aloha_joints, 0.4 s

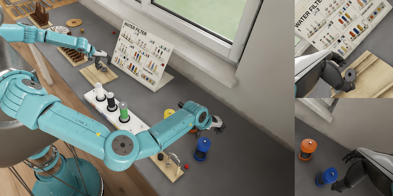R joints 49 66 -45 68 58 -52 26, 534 -586 192, 0 0 -100, 91 -42 -1, 78, tips 15 1 124, 23 93 125, 7 93 126. L joints 60 35 -82 69 38 -40 49, 588 239 50, -1 0 -100, -100 9 1, 64, tips 15 -7 124, 24 -86 126, 7 -87 126. Torso joints 384. Base. Camera 2 -773 948, 48 49 -73, 71 -70 0
[1.041, 0.616, -1.439, 1.207, 0.670, -0.694, 0.855, 0.67, 0.015, -0.007, 0.124, 0.024, -0.086, 0.126, 0.007, -0.087, 0.126, 0.847, 1.153, -0.784, 1.185, 1.017, -0.900, 0.461, 0.81, 0.015, 0.001, 0.124, 0.023, 0.093, 0.125, 0.007, 0.093, 0.126, 0.384, 0.000, 0.000, 0.000]

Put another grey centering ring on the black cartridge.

[1.027, 0.608, -1.433, 1.188, 0.652, -0.677, 0.869, 0.67, 0.015, -0.007, 0.124, 0.024, -0.086, 0.126, 0.007, -0.087, 0.126, 0.847, 1.153, -0.784, 1.186, 1.017, -0.900, 0.461, 0.81, 0.015, 0.000, 0.124, 0.023, 0.093, 0.125, 0.007, 0.093, 0.126, 0.384, 0.000, 0.000, 0.000]
